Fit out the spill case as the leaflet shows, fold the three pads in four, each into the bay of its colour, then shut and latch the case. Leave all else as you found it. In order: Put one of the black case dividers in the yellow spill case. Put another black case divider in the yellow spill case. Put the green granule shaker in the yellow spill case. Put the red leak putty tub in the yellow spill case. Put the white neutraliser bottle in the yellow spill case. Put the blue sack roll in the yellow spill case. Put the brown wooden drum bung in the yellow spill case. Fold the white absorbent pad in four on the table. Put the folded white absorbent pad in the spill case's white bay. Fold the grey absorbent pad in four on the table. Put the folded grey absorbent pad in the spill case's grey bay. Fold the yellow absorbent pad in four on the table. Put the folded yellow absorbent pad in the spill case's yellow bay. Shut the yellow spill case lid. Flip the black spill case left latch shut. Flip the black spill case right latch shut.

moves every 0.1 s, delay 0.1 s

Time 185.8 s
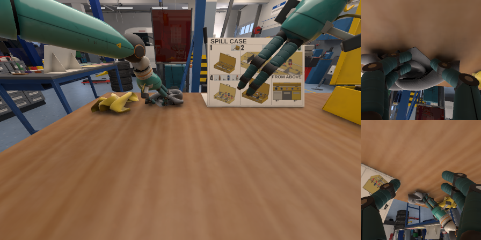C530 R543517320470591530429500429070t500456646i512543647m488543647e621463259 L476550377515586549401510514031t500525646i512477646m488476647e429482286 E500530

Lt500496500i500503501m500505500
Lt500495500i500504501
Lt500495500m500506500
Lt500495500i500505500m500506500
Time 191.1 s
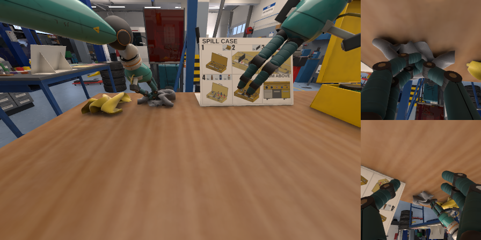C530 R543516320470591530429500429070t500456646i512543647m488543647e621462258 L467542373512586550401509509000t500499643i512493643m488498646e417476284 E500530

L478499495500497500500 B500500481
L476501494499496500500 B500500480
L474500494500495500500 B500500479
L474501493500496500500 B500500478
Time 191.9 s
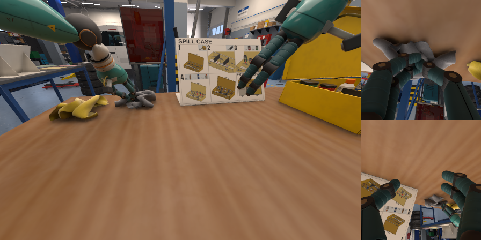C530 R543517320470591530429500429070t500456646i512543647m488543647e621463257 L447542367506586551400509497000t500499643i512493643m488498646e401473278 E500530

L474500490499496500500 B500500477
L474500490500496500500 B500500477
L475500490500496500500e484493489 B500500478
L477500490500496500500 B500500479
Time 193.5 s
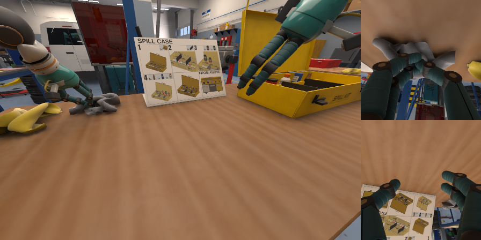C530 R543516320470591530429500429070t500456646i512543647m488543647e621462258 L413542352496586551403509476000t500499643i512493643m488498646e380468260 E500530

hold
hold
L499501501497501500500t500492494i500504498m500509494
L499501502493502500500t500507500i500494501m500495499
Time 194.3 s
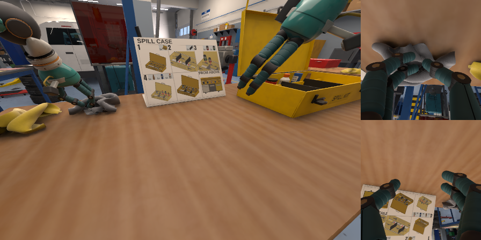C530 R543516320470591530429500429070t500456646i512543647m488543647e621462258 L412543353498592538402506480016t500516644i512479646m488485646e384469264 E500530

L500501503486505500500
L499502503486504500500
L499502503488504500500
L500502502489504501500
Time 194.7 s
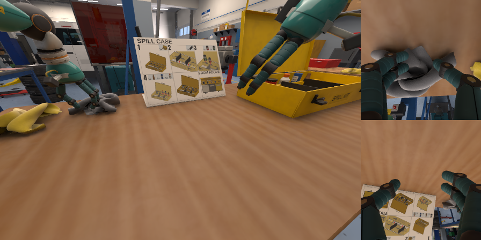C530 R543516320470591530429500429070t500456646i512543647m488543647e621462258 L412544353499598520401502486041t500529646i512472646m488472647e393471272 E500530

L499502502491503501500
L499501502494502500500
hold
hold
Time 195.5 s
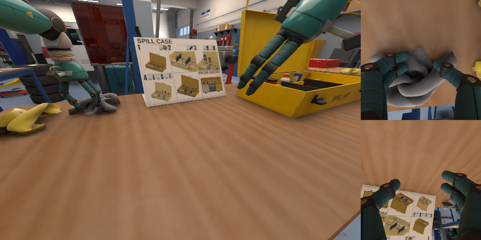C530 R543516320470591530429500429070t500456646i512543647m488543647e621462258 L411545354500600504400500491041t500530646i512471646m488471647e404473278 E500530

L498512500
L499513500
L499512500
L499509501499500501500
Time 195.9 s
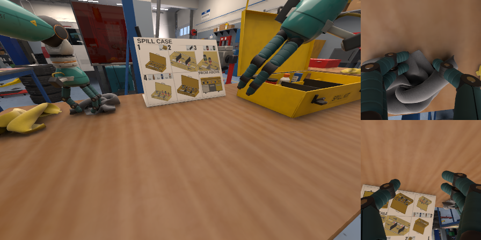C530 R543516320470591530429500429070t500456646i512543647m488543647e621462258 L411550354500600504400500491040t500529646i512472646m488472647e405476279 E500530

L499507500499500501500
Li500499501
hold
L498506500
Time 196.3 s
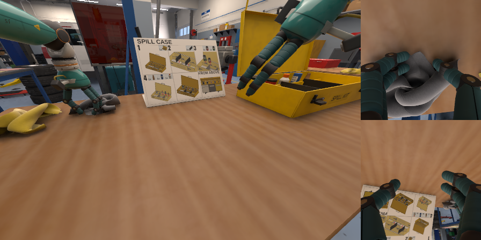C530 R543517320470591530429500429070t500456646i512543647m488543647e621463259 L411551355500600504400501491039t500529646i512473646m488473646e406477279 E500530

Lm500499502
Lm500499502
Lt500494499i500504500m500503501
Lt500494500i500505500m500504501
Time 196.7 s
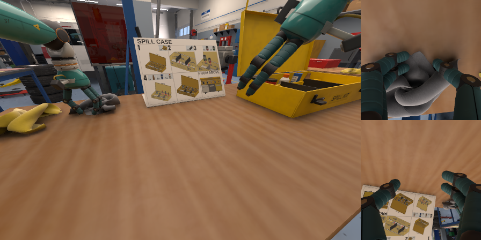C530 R543517320470591530429500429070t500456646i512543647m488543647e621463259 L411550355501600504400501491039t500529646i512473646m488473646e406477279 E500530

Lt500495500
Lt500495500i500505500m500504501
Lt500495500i500504500m500504501
Lt500495500i500504500
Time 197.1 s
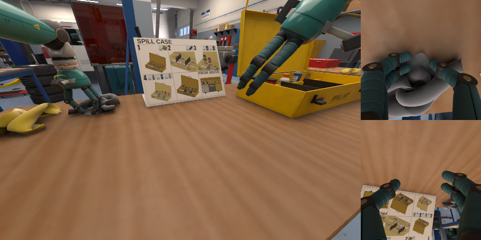C530 R543517320470591530429500429070t500456646i512543647m488543647e621463259 L411550355501600504400501491027t500521645i512478646m488476646e406477279 E500530

Lt500495500i500504500m500504500
Lt500495500i500504501m500499501
Lt500495500i500504501
Lt500495500i500504500
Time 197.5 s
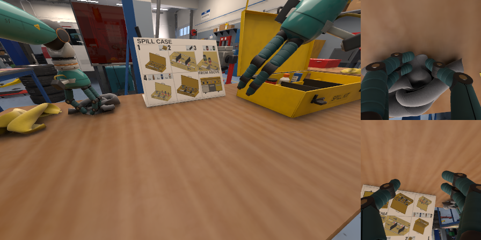C530 R543516320470591530429500429070t500456646i512543647m488543647e621463259 L411550355501600504400501491018t500515645i512481647m488478646e406477279 E500530

Lt500495500i500506500
Lt500495500
Lt500495500i500505500
Lt500495500i500506500
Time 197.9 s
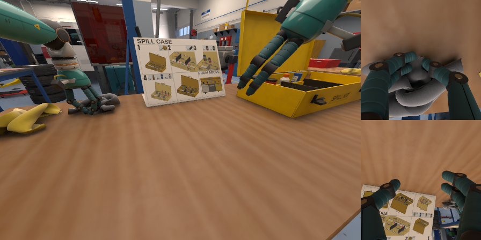C530 R543516320470591530429500429070t500456646i512543647m488543647e621463259 L411550355500600504400501491011t500509646i512485647m488478646e406477279 E500530

Lt500495500i500506500
Lt500495500i500501500
Lt500499499i500503499m500499501
Lt500496498i500506498m500503500
Lt500493496i500509497m500505499
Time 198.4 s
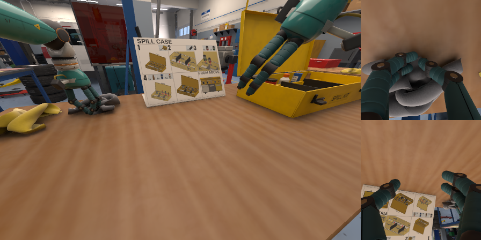C530 R543516320470591530429500429070t500456646i512543647m488543647e621463259 L411550355500600504400501491004t500504645i512487647m488479646e406477279 E500530

hold
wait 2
Lt500489495i500510497m500506499
Lt500484491i500515494m500511497
Lt500483490m500511497
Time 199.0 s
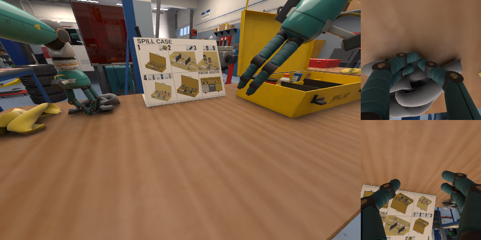C530 R543516320470591530429500429070t500456646i512543647m488543647e621462259 L411550355500600504400500491000t500503645i512489646m488482645e406477279 E500530

Lt500486492i500515494
Lm500504499
hold
Lm500504499
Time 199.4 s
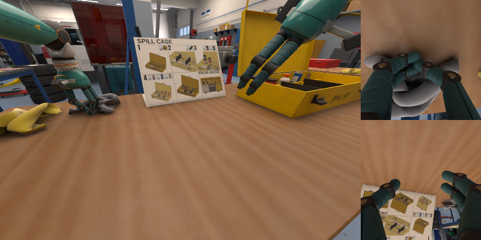C530 R543516320470591530429500429070t500456646i512543647m488543647e621462259 L410551355499600503400500491000t500497642i512491646m488490643e406477279 E500530

hold
hold
L500501498
L501496497
L502490497t500489494
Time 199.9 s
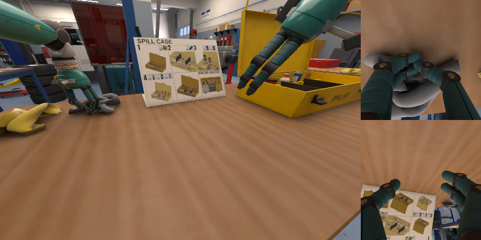C530 R543516320470591530429500429070t500456646i512543647m488543647e621462259 L411550354500600503400500491000t500496642i512491646m488490643e406477279 E500530

L502485498i500509496m500506498
L503484498i500508497
L503485498t500490494
L502487498
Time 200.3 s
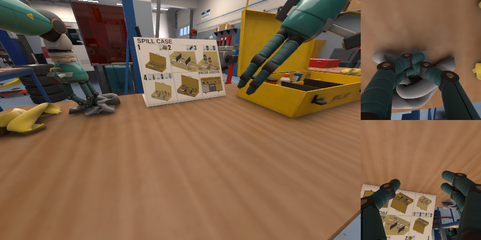C530 R543516320470591530429500429070t500456646i512543647m488543647e621462258 L412545353499600503400499491000t500494641i512498643m488489644e403473278 E500530

L501491498t500493494i500509496m500507498
L501495498499501500500
hold
hold
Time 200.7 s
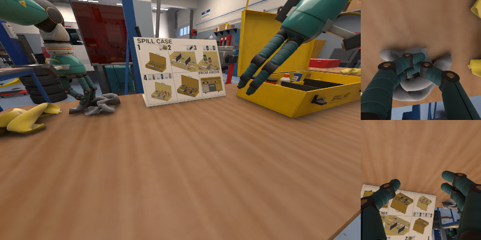C530 R543516320470591530429500429070t500456646i512543647m488543647e621462258 L412540353499600503400499492000t500495641i512499644m488490644e402470277 E500530

Lt500492495
hold
L500502500501500498500t500500498i500501499m500501499
L501504500501500495500t500518503i500485502m500490502
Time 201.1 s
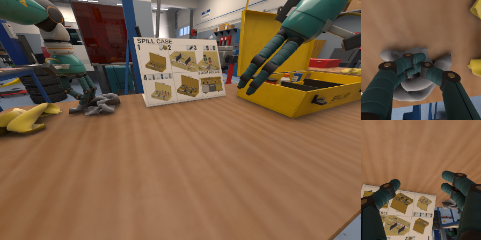C530 R543516320470591530429500429070t500456646i512543647m488543647e621462258 L412540353500600503400500492000t500495641i512500643m488490643e402470278 E500530

L503506499500500493500t500533504i500474503m500481503
L505507500501500492500m500480503
L505507500501500492500t500524503i500478502
L503507500501500492500
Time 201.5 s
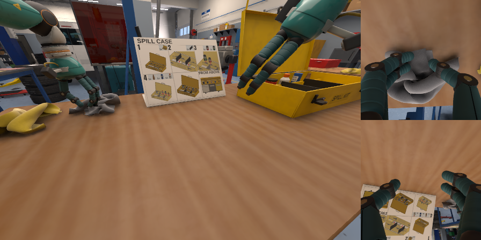C530 R543516320470591530429500429070t500456646i512543647m488543647e621462258 L414542353509600504401509492027t500522645i512481646m488475646e400472276 E500530

L503506500501500492500i500494500
L503504500501500494500
L501503500500500497500
hold
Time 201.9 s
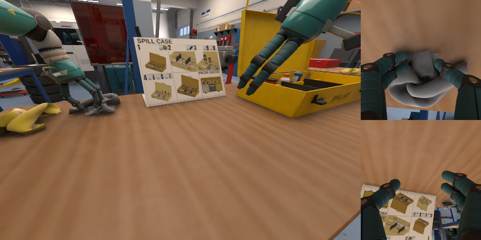C530 R543516320470591530429500429070t500456646i512543647m488543647e621462258 L416544353520598505402520492045t500532645i512470646m488469646e399475275 E500530

hold
L503505502
L504510503
L503513503
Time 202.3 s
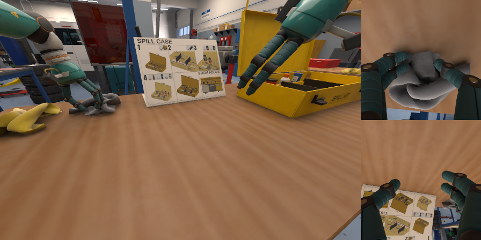C530 R543516320470591530429500429070t500456646i512543647m488543647e621462258 L416545353521598505403521492045t500532645i512470646m488469646e400476276 E500530

L501512502
L500508500
L500505499
hold
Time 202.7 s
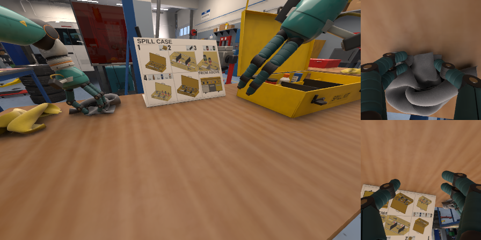C530 R543516320470591530429500429070t500456646i512543647m488543647e621462259 L417549354520598505402521492044t500531645i512470646m488469646e402478277 E500530

Lt500502501
hold
L499504496t500503501
L497504492
L494504487t500503501
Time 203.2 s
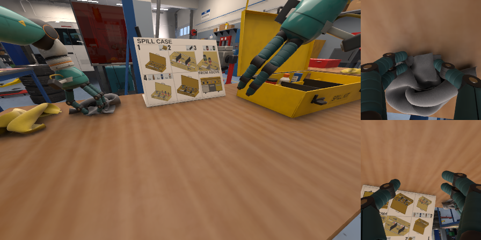C530 R543517320470591530429500429070t500456646i512543647m488543647e621463259 L417549354520598505402520492044t500530645i512470646m488469646e401478277 E500530

L493504484t500504502
L494503482t500505502
L496504481
L498504480t500506501
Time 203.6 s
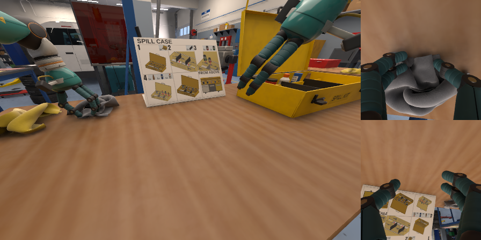C530 R543516320470591530429500429070t500456646i512543647m488543647e621463259 L415549347520598506402520493044t500530646i512470646m488469646e393476272 E500530

L500505479
L503505478
L505505477t500505501
L507505479
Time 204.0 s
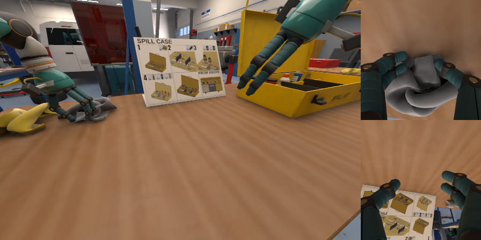C530 R543516320470591530429500429070t500456646i512543647m488543647e621463259 L415549340520598506402520493046t500532646i512470646m488469646e385474266 E500530

L507505481
L505505480
L504504480t500503501
L504504481t500502501
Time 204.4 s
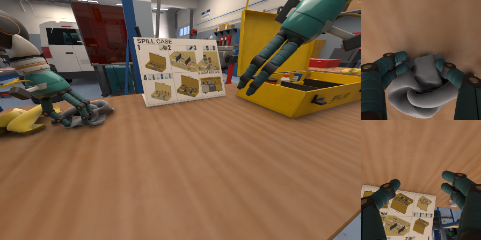C530 R543517320470591530429500429070t500456646i512543647m488543647e621463259 L418549332519598506402520493047t500533646i512470646m488469646e380472261 E500530

L504504482
L504504485
L503504489
Lt500501500
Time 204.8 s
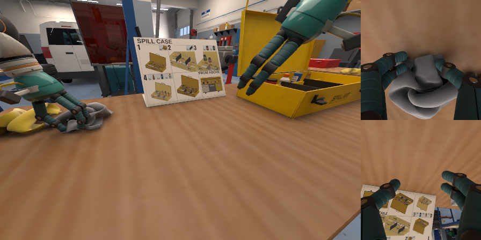C530 R543516320470591530429500429070t500456646i512543647m488543647e621462259 L419549325520598506402520493047t500533646i512470646m488469646e377471257 E500530

hold
hold
L501505499498499503500
L502506500497498507500
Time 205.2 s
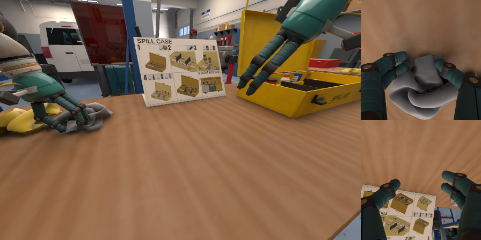C530 R543516320470591530429500429070t500456646i512543647m488543647e621462259 L420549324519598505402519492046t500533645i512470646m488469646e377470256 E500530

L502507501496497508500t500501501
L502506502496497508500
hold
L500505500499500502500
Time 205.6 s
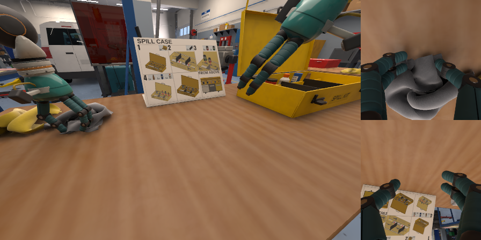C530 R543516320470591530429500429070t500456646i512543647m488543647e621462259 L420550325507600501401507488047t500533646i512470646m488469646e381470261 E500530

hold
hold
L503505500t500505500i500495500m500496500e503498503
L507505501499500500500t500515499i500487500m500485500e505499505
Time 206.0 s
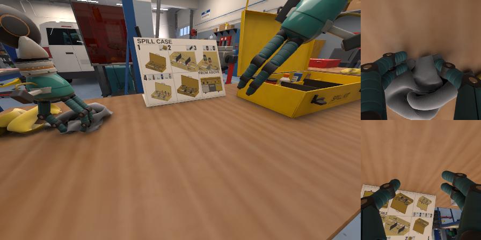C530 R543516320470591530429500429070t500456646i512543647m488543647e621462259 L420550325506600501401506488046t500533646i512469646m488469646e381470262 E500530

L510505501499500501500t500525499i500479501m500474500
L511505501500500502500t500533497i500475500m500464497
L510504501500500502500t500534496i500478500m500465495
L509503500499500501500t500527494m500473494
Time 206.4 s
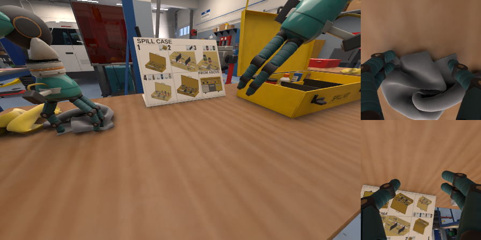C530 R543517320470591530429500429070t500456646i512543647m488543647e621463259 L424550326503600501401503488091t500555645i512450647m488445647e384470264 E500530

L508502500499500501500t500515496m500492499
L507501500t500501500m500508503
Lt500488504m500513504
Lt500486505m500511503
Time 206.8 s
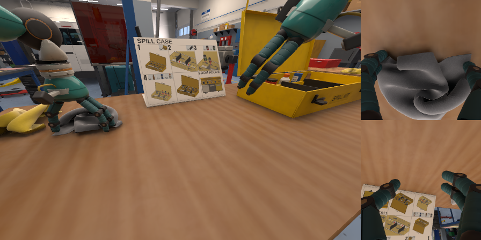C530 R543516320470591530429500429070t500456646i512543647m488543647e621462258 L428551326501600500401501488126t500580641i512436647m488425644e386470267 E500530

Lt500490503m500508502
Lt500492503i500504500m500507502
Lt500486504i500509502m500511503
L500502500t500479504i500514502m500515503
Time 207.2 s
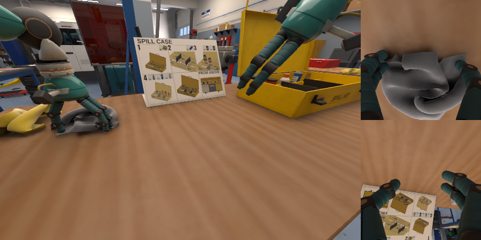C530 R543516320470591530429500429070t500456646i512543647m488543647e621462258 L428551326501600500401501488115t500568645i512437647m488435646e386470267 E500530

Lt500483502m500512502
Lt500490501i500506500
Lt500496500i500501499m500503500
L499504500500499498500t500493500i500503499m500507500
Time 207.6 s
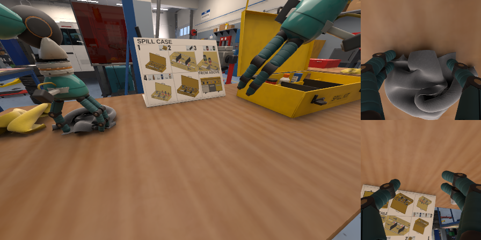C530 R543517320470591530429500429070t500456646i512543647m488543647e621463259 L428550326501600500401501488089t500554648i512450649m488445648e386470267 E500530

L495502501501496495500t500483499i500510499m500514500
L492501502501493492500t500481498i500513499m500516499
L490500502501491490500t500481497i500513498m500515498
L490500503501490492500i500510498m500510498
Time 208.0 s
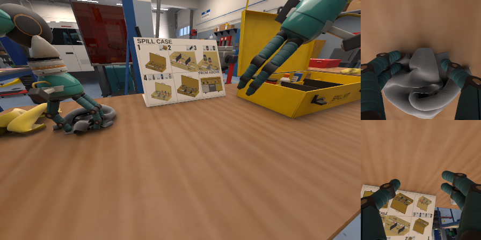C530 R543516320470591530429500429070t500456646i512543647m488543647e621463259 L426550327508600502402508480063t500540646i512461647m488459648e384470265 E500530

L494502504500489500500t500490498i500511498m500511498
L497503504498489506500t500495499
L499504504497491507500t500497500i500506500m500506500
L499503503498493506500
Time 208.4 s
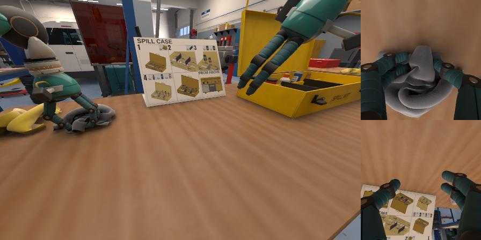C530 R543516320470591530429500429070t500456646i512543647m488543647e621462258 L423550328506600502407506465040t500529644i512472645m488471646e383470264 E500530

L499502501t500500501
Li500501501
Lt500501501
hold
Lt500501501i500501500m500501500
L499502500t500497500i500504500m500504500
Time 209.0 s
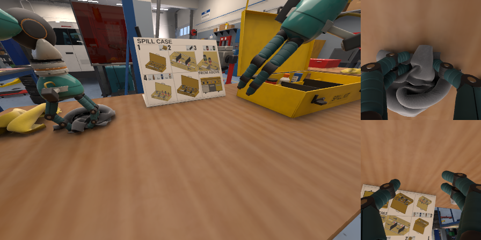C530 R543516320470591530429500429070t500456646i512543647m488543647e621462258 L423551329502600501408502461037t500528645i512474646m488472646e386470266 E500530

Lt500494499i500506499m500506499
Lt500494499m500506499
Lt500494499i500505499m500505499
Lm500504500
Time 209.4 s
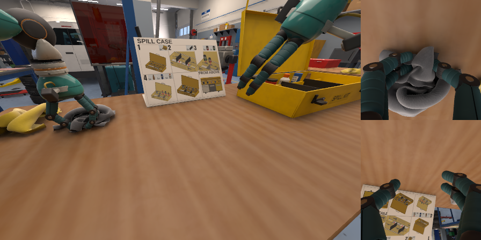C530 R543516320470591530429500429070t500456646i512543647m488543647e621462258 L423551329502600501408502461027t500523644i512479645m488478645e386470266 E500530

Lt500496500i500504500m500504500
Lt500497500m500504500
Lt500497500i500504500m500504500
Lt500497500m500504500
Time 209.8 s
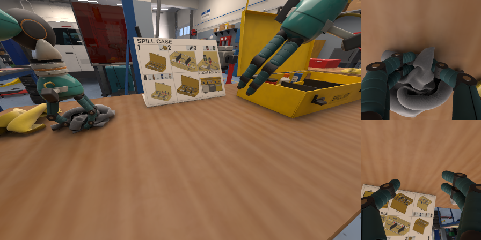C530 R543516320470591530429500429070t500456646i512543647m488543647e621462258 L423551329502600501408502461020t500519644i512483645m488481645e386470266 E500530

Lt500497499i500504499
Lt500496499m500503499
Li500503500m500503500
hold
Lt500498500i500502500m500502500
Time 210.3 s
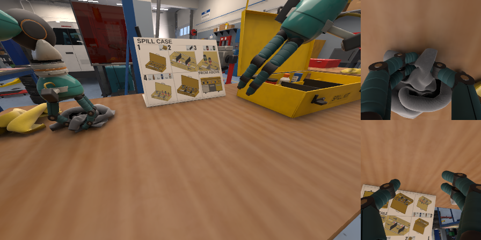C530 R543516320470591530429500429070t500456646i512543647m488543647e621462258 L423551329502600501408502461011t500514643i512487645m488486645e386470266 E500530

Lt500498500i500503499m500503499
Lt500498500
Lt500498500
Lt500498500i500502500m500502500
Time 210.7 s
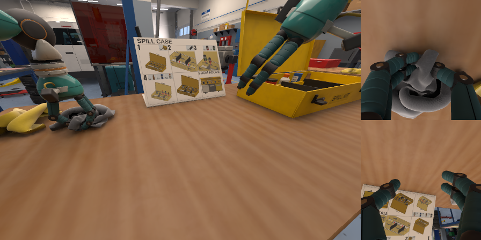C530 R543516320470591530429500429070t500456646i512543647m488543647e621462258 L423551329502600501408502461008t500513643i512489645m488487645e386470266 E500530

hold
Lt500498500i500502500m500502500
Lt500498500i500502500m500503500
Li500503500
Lt500497499m500503499
Li500503499m500503499
Lt500497499
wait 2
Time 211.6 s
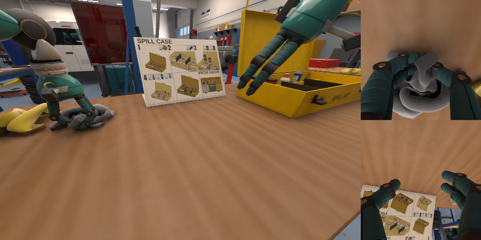C530 R543516320470591530429500429070t500456646i512543647m488543647e621462258 L423551329502600501408502461002t500511643i512492645m488491645e386470266 E500530

L500498500t500496499i500503499m500503499
L500494500t500491497i500507498m500507498
L501490500t500490496i500508497m500507497
L502488499m500507497
L503487499t500490496i500509497
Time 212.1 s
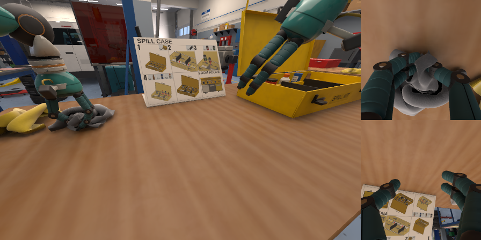C530 R543516320470591530429500429070t500456646i512543647m488543647e621462258 L423549328502600501408502461000t500509643i512492645m488492645e385469266 E500530

L502487499m500507498
L501486500
L502486500i500510496
L502488500t500490495m500507497
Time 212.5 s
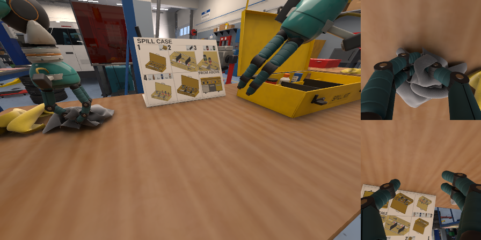C530 R543516320470591530429500429070t500456646i512543647m488543647e621462258 L424543328502600501408502461000t500509643i512492645m488493645e385467265 E500530

L501490500
L501492500
L500494500m500507497
hold
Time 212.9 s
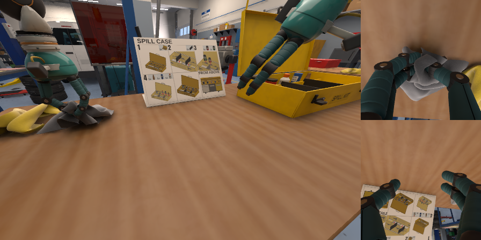C530 R543516320470591530429500429070t500456646i512543647m488543647e621462258 L424538328502600501408502461000t500509644i512492645m488494645e385464265 E500530

hold
hold
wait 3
R499500500501498501500 L503493499502504500500
R497499500501497503500 L507484499504508501500
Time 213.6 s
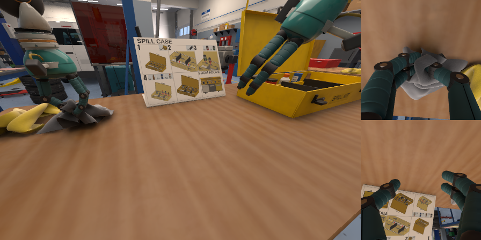C530 R543516320470591530429500429070t500456646i512543647m488543647e621462258 L424537328502600501408502461000t500509644i512492645m488494645e385464265 E500530

R497498500502495504500 L510474500506511501500
R497498501503494505500 L513469500507514501500
R496498501503493506500 L514467500508515501500
R495497501502493506500 L514467500508515501500
